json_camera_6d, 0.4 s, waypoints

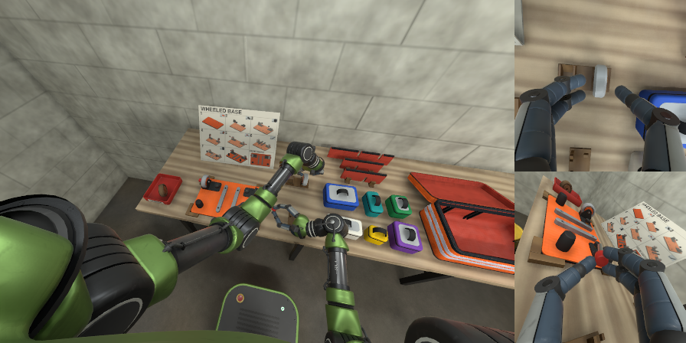R 81 165 779, -77 -42 48, 38 -91 -18, 7, tips 0 -13 145, 12 12 146, -12 9 146. L 242 6 883, 7 30 95, 98 16 -12, 38, tips 0 28 145, 12 -27 146, -12 -27 146. Base. Head 12 53. Camera 1664, 0 -60 -80
{"right": {"position": [0.081, 0.165, 0.779], "rotation": [-0.508, -0.042, -0.860, 0.383, -0.906, -0.182], "gripper": 0.007, "thumb": [0.000, -0.013, 0.145], "index": [0.012, 0.012, 0.146], "middle": [-0.012, 0.009, 0.146]}, "left": {"position": [0.242, 0.006, 0.883], "rotation": [0.186, -0.942, 0.280, 0.980, 0.158, -0.121], "gripper": 0.038, "thumb": [0.000, 0.028, 0.145], "index": [0.012, -0.027, 0.146], "middle": [-0.012, -0.027, 0.146]}, "base": [0.000, 0.000, 0.000], "head": [0.201, 0.919]}

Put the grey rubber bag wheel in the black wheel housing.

{"right": {"position": [0.081, 0.165, 0.779], "rotation": [-0.509, -0.042, -0.860, 0.383, -0.906, -0.182], "gripper": 0.000, "thumb": [0.000, -0.008, 0.143], "index": [0.012, 0.005, 0.143], "middle": [-0.012, 0.008, 0.146]}, "left": {"position": [0.241, 0.025, 0.907], "rotation": [0.187, -0.939, 0.288, 0.980, 0.157, -0.122], "gripper": 0.029, "thumb": [0.000, 0.023, 0.145], "index": [0.012, -0.022, 0.146], "middle": [-0.012, -0.022, 0.146]}, "base": [0.000, 0.000, 0.000], "head": [0.200, 0.919]}
